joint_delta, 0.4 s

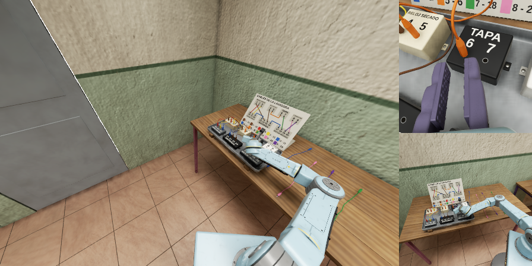R joints 55 98 87 105 40 -88 110, 722 -153 119, 86 -36 -37, -39 -92 0, 16. Torso joints 584. Base. Camera 25 190 741, 76 5 -65, 6 -100 0

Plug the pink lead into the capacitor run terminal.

R505485527518590450497504 B500500500
